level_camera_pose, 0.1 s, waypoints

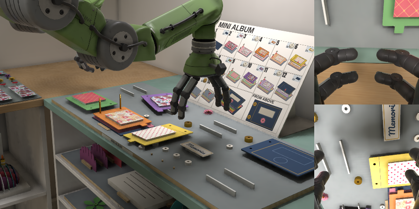R 115 375 1081, 0 100 1, -88 0 -48, 122, tips 18 -69 146, 18 69 146, -18 69 146, -18 -69 147. L -217 389 1517, 0 100 0, -82 0 -57, 23, tips 18 20 131, 18 -19 131, -18 -19 131, -18 20 131. Base. Camera 1277, 0 32 95, 100 -1 0
R529594520500600501412500452122t500500500i500500500m500500500r500500500 L446597629500600500418500443023t500500500i500500500m500500500r500500500 B500500500

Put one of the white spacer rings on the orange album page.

R544603512500600501412500453123i500499500m500501500
